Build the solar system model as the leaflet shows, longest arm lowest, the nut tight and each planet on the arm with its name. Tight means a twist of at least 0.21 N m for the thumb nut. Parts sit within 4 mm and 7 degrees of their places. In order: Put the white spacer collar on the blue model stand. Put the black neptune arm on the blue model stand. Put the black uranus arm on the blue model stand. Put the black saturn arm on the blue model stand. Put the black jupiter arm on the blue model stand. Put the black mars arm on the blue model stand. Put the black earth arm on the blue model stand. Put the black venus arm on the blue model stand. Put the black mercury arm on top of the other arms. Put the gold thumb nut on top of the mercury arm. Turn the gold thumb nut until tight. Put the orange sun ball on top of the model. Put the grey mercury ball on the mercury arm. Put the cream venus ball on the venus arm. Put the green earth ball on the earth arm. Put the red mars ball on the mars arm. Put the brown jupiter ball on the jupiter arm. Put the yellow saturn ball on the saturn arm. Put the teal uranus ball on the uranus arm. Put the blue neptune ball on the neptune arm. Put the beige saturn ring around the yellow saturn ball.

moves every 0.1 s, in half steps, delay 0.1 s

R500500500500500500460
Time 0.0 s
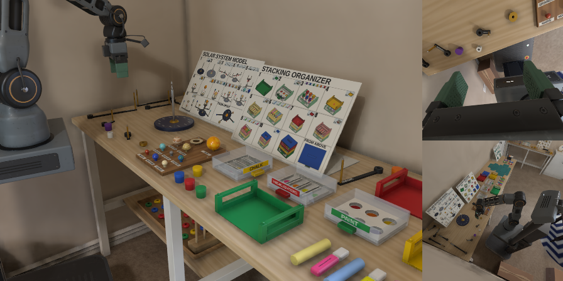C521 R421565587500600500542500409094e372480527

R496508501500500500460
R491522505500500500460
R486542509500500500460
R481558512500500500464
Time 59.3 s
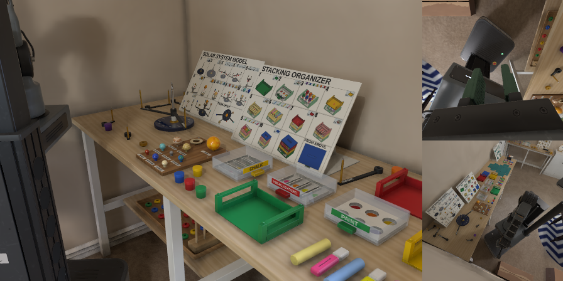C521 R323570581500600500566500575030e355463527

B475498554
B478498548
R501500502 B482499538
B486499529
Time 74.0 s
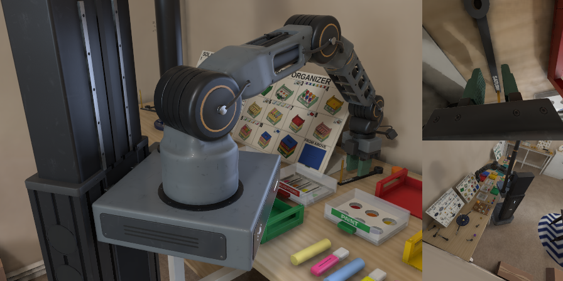C521 R608624499500600500547500412030e556523455

R499524498
R499522498
R499518498
hold
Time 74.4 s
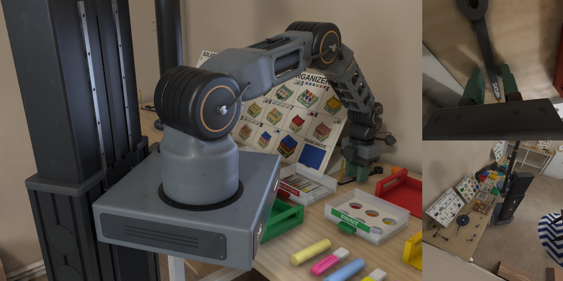C521 R608628498500600500547500412030e557526456

hold
R500500500
hold
R499500498500500500470
hold
R500500500
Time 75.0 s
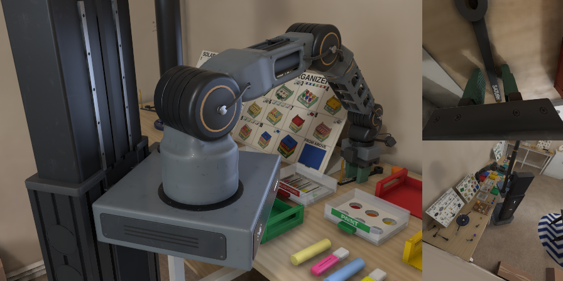C521 R608629498500600500547500412030e557526456

hold
hold
hold
hold
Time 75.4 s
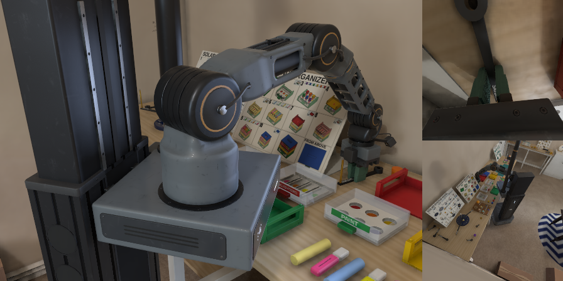C521 R608629498500600500547500412012e557527456

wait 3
R499488498
R501474497
R505454494
R505440488
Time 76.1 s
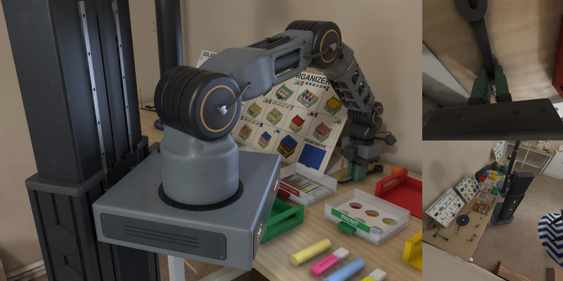C521 R608624498500600500547500412012e556523455

R505426484
R506414479
R505404475
R503404470
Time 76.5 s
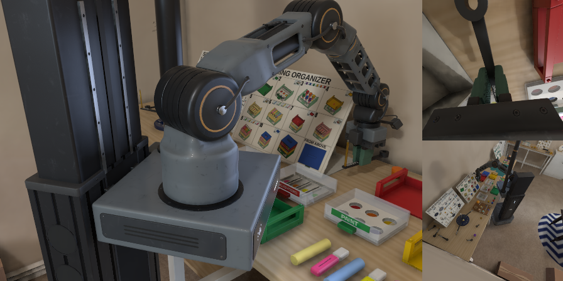C521 R609609494500600500547500412012e554509450

R492416456500508500500
R478430442500518500500
R464440432500526500500
R459446429499530503500
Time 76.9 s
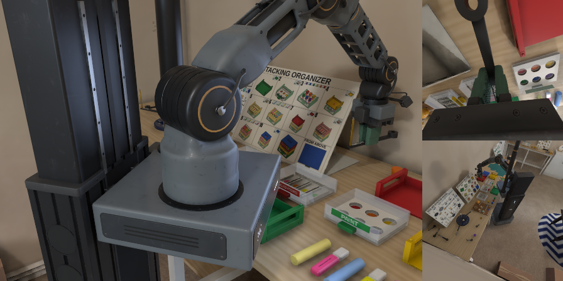C521 R606593485501600500539500408012e548493442

R454448427499532503500
R451450425498532501500
R453450423500530500500
R456452421500530500500
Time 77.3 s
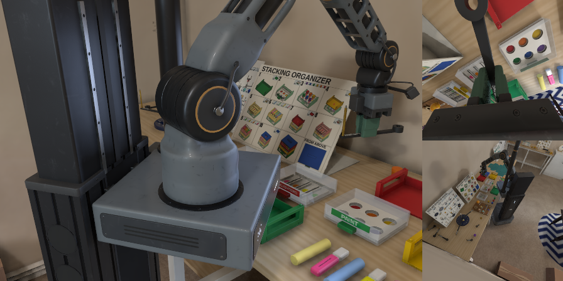C521 R597582469500600500518500402012e538479431

R461458422499532503500
R461464422498534501500
R461478424498534501500
R464492425500534500500
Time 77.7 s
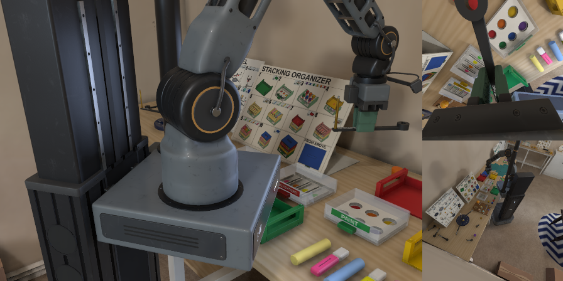C521 R589573453500600500495500400012e528471421

R469498428500536500500
R471500429498536501500
R472498431498536501500
R470498432501536502500
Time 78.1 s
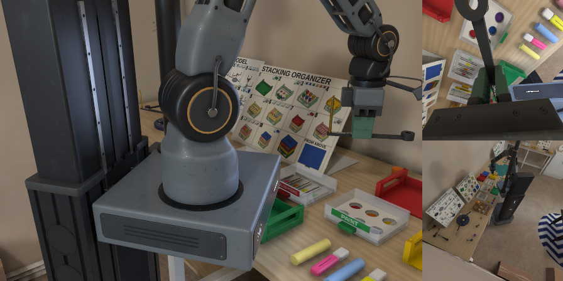C521 R582573438500600500470500405012e521467415

R470496430500536500500
R469496428498536501500
R466496427498534501500
R466498427498534501500
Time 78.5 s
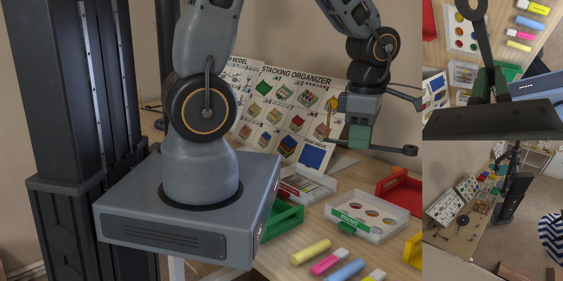C521 R575572422500600500444500417012e514465409

R467498429500534500500
R471498434500534500500
R476498443498528501500
R482496451498524501500
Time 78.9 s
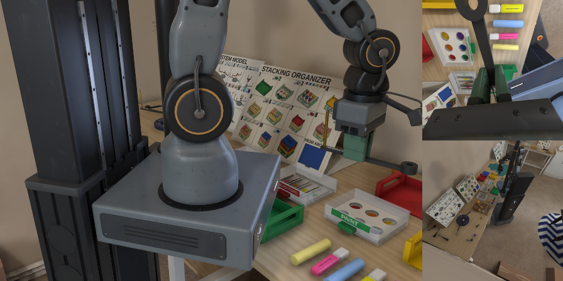C521 R569572409500600501428501431012e507463406

R486498462498518501500
R490500476500512500500
R496500489500506500500
R499500496
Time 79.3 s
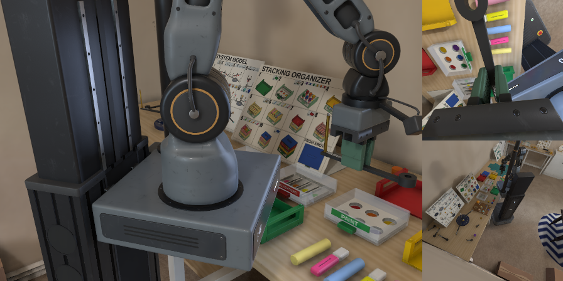C521 R566571402500600500420500440012e505463406

hold
hold
hold
B496500498
B490500494
